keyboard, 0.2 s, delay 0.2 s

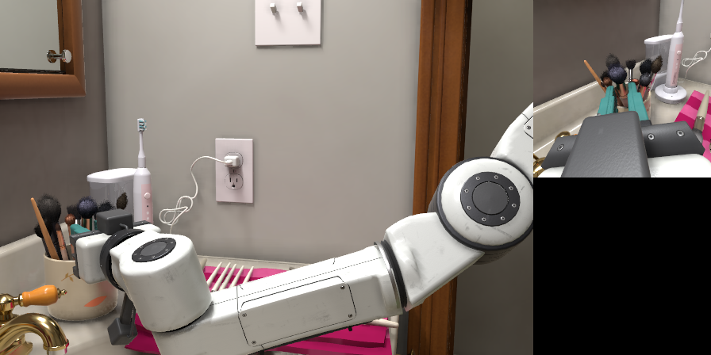R -231 193 747, -58 0 81, 81 -6 58, 20. Camera 322, 0 15 99, 100 0 0

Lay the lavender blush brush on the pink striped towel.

> a1 w2
